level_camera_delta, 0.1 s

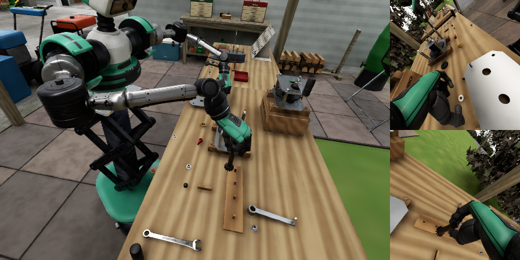R 143 424 445, 0 100 0, 94 0 -35, 7, tips 16 35 124, 24 57 125, 7 58 125, -10 43 56, -22 41 51. L 174 562 1026, 0 100 0, 1 0 100, 29, tips 16 -16 108, 17 -76 108, 6 -44 74, -10 -40 66, -21 -39 60. Base. Camera 1447, 3 62 78, 100 -5 0

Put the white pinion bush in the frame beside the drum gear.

R500499500500500500493t503512496i498490496m500497498r500500500l501500500 L500509501500500500491t500493498i500505500m500500500r500500500l500500499 B500500500
